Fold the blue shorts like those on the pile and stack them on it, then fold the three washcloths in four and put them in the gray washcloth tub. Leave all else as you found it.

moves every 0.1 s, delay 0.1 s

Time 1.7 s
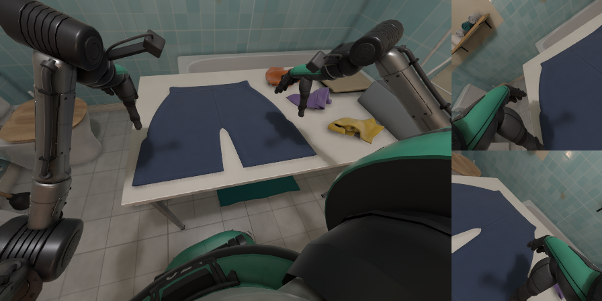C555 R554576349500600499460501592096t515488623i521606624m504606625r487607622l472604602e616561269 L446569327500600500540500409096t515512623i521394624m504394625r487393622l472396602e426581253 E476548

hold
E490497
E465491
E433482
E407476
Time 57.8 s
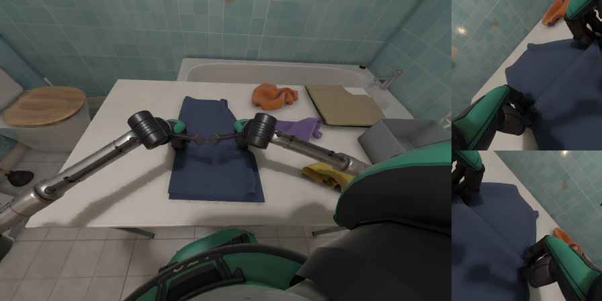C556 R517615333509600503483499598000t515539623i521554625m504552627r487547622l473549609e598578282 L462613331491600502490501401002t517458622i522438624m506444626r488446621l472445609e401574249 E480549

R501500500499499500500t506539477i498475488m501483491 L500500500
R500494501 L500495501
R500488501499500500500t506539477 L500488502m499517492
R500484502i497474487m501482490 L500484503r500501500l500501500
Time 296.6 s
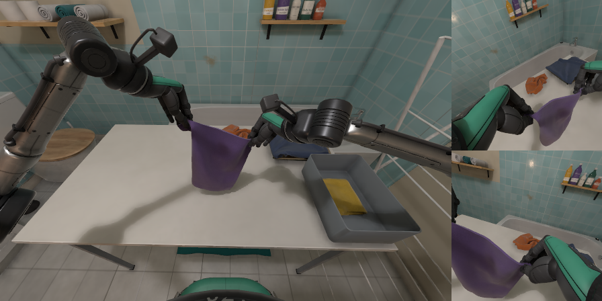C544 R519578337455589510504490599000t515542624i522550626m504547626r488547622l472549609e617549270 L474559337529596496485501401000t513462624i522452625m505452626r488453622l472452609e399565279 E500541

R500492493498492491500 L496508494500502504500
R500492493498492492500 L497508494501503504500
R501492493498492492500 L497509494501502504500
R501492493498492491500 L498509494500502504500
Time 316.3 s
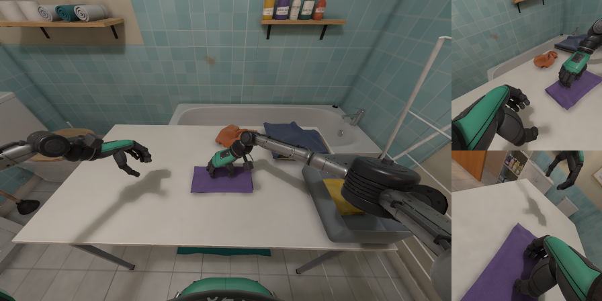C544 R497639351499600500400499500052t515513624i521580625m504580625r487581622l473583609e574568294 L429602336534594493479500402047t515484624i521422625m504422625r488422622l472420609e373543239 E500541

R501502501
hold
hold
R500501500
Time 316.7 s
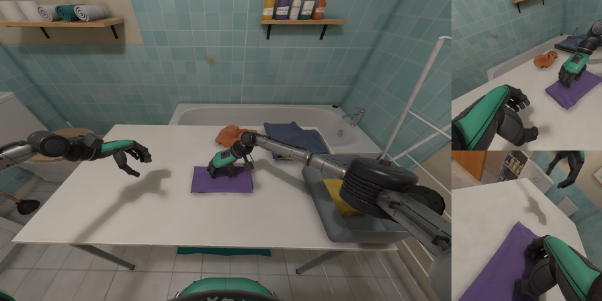C544 R497640351499600500400499500052t515513624i521580625m504580625r487581622l473583609e574568294 L429602336534594493479500402047t515484624i521422625m504422625r488422622l472420609e373543239 E500541

R500503500
R500504500
R500504500
R500503499
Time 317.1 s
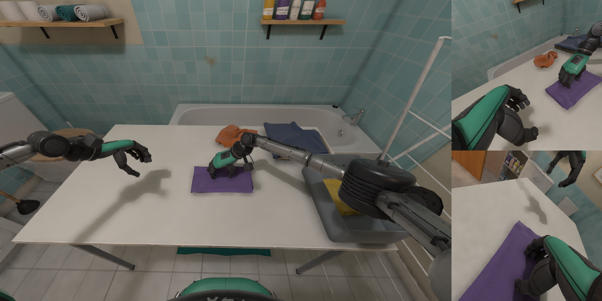C544 R497641351499600500400499500052t516513624i521580625m504580625r487581622l473583609e573569294 L429602336534594493479500402047t515484624i521422625m504422625r488422622l472420609e373543239 E500541

R500503499t499500500
R500504500
Ri500501501
hold
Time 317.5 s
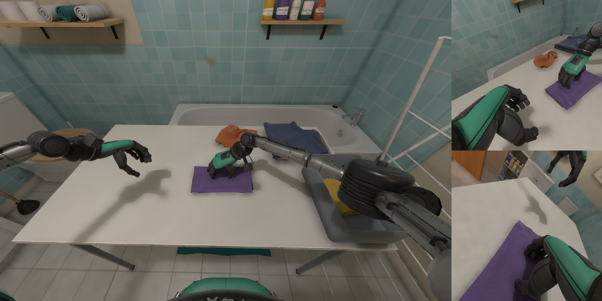C544 R497642351499600501400499500052t515513624i521580625m504580625r487581622l473583609e573569294 L429602336534594493479501402047t515484624i521422625m504422625r488422622l472420609e373543239 E500541

Rt499501500m500501501
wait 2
Rt500506500i500495500m500495500r500495500l500495500
R501504500
Rt500505500i500494500m500495500r500495500l500495500
Rt500504500i500494500m500495500r500495500l500495500
